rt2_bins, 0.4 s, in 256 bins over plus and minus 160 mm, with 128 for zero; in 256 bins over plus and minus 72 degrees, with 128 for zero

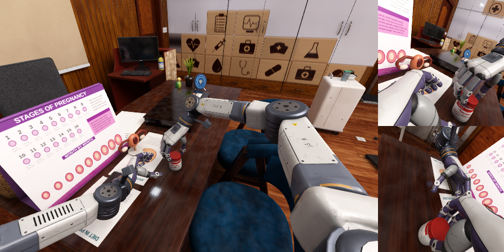R 600 -299 829, 0 0 -100, 1 100 0, 41, tips 15 19 124, 21 74 125, 4 76 125, -12 69 121, -28 84 109. L 597 -204 831, 7 -88 -48, -98 4 -22, 77, tips 15 0 125, 21 -93 125, 4 -93 125, -12 -93 122, -27 -91 108. Head -34 32. Camera 122 -49 1313, 70 -47 -54, -55 -83 0

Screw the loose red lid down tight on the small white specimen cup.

0 128 128 131 128 128 127 187 127 122 130 128 132 129 127 131 129 128 128 128 128 127 128 128 128 128 128 128 128 49 128 128 128 128 128 128 128 128 128 128 128 128 128 128 128 128 128
